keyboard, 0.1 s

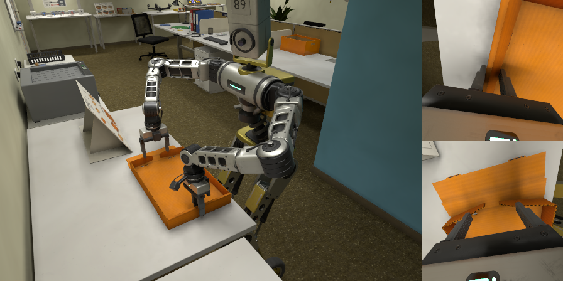R -250 680 1086, 0 100 0, 86 0 52, 97. L -44 703 744, 10 98 -16, -51 18 84, 29. Base. Camera 727, 0 50 87, 100 0 0

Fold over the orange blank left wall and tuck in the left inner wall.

L> x29
